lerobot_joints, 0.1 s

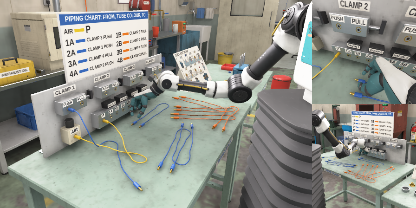R joints 19 25 78 28 -53 39, 581 -389 49, 27 42 -87, 83 -56 -2, 13, tips 15 27 124, 15 67 125, 7 44 74, -10 40 66, -21 39 60. Torso joints 389. Base. Camera 486 638 528, 0 -92 -38, -100 0 1
{"j1.pos": 19.3, "j2.pos": 24.7, "j3.pos": 78.3, "j4.pos": 27.5, "j5.pos": -52.6, "j6.pos": 38.7, "grip.pos": 14, "thumb_x.pos": 15.3, "thumb_y.pos": 27.2, "thumb_z.pos": 124.1, "index_x.pos": 15.2, "index_y.pos": 66.9, "index_z.pos": 125.2, "middle_x.pos": 6.7, "middle_y.pos": 43.7, "middle_z.pos": 73.6, "ring_x.pos": -10.2, "ring_y.pos": 40.5, "ring_z.pos": 66.0, "little_x.pos": -21.5, "little_y.pos": 39.3, "little_z.pos": 59.7, "t1.pos": 389.3, "forward.pos": 0.0, "left.pos": 0.0, "turn_left.pos": 0.0}

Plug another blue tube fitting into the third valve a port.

{"j1.pos": 20.7, "j2.pos": 25.4, "j3.pos": 74.8, "j4.pos": 33.4, "j5.pos": -50.6, "j6.pos": 30.4, "grip.pos": 14, "thumb_x.pos": 15.2, "thumb_y.pos": 27.0, "thumb_z.pos": 124.4, "index_x.pos": 15.1, "index_y.pos": 66.5, "index_z.pos": 125.7, "middle_x.pos": 6.6, "middle_y.pos": 43.7, "middle_z.pos": 73.7, "ring_x.pos": -10.2, "ring_y.pos": 40.3, "ring_z.pos": 65.5, "little_x.pos": -21.3, "little_y.pos": 39.3, "little_z.pos": 59.8, "t1.pos": 389.3, "forward.pos": -0.1, "left.pos": -0.1, "turn_left.pos": 0.0}
